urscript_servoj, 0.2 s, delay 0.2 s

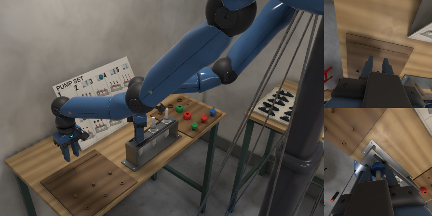R joints -48 28 60 0 -87 -4, 431 167 930, 1 0 -100, 79 -61 1, 38. L joints 20 32 44 0 -76 -20, 573 394 887, 0 0 -100, 0 -100 0, 30. Torso joints 845. Base. Camera -261 859 1710, 53 -64 -55, -76 -65 2
servoj([-0.8320, 0.4825, 1.0439, -0.0069, -1.5137, -0.0766]) # right
rq_move(153) # right
servoj([0.3487, 0.5607, 0.7729, 0.0024, -1.3328, -0.3533]) # left
rq_move(175) # left
set_torso([0.845])
set_base([0.000, 0.000, 0.0000])

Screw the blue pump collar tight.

servoj([-0.8319, 0.4832, 1.0417, -0.0070, -1.5119, -0.0771]) # right
rq_move(99) # right
set_base([0.000, 0.000, -0.0001])
